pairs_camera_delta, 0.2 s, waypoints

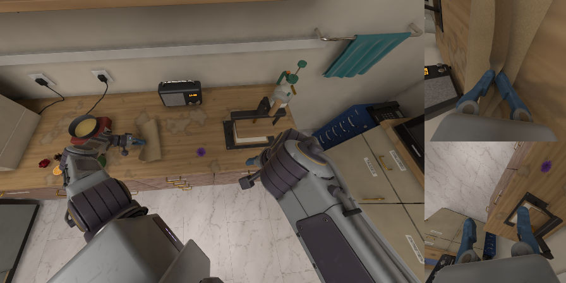R 145 88 415, 0 41 91, -74 -62 27, 72. L -408 7 835, 74 10 66, -63 45 64, 2. Base. Camera 784, 0 -41 -91

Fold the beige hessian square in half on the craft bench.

L: position x=+0 y=+0 z=+0 grip=-2 | base forward=+0 left=+0 turn_left=+0.0
